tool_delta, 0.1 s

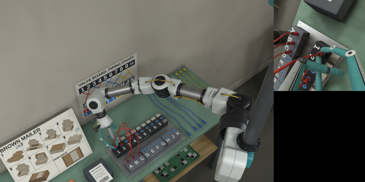R -146 1486 940, 32 88 -36, -49 48 73, 38, tips 0 53 154, 11 3 200, -10 4 199. Base. Camera 1565, -1 74 67, 100 2 0

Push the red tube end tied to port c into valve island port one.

R500501502500500500485t500500500i491499497m509499497 B500500500
